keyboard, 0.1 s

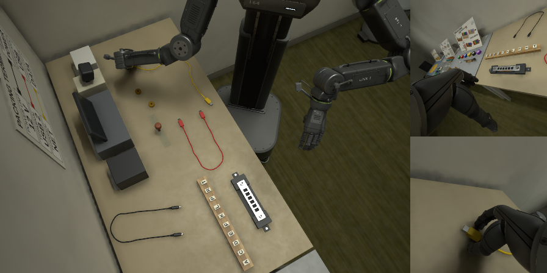R -342 1184 922, -22 97 8, 35 0 94, 37, tips 12 14 104, 20 64 105, 5 64 105, -8 33 55, -17 33 50. L 338 945 449, 0 100 0, 23 0 97, 81, tips 13 10 103, 18 -89 104, 3 -89 105, -11 -90 102, -24 -88 86. Base. Camera 1198, 1 91 42, 100 -1 0

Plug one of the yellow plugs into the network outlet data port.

R> x9 thumb 0 1 0 index 0 -1 0 middle 0 -1 0
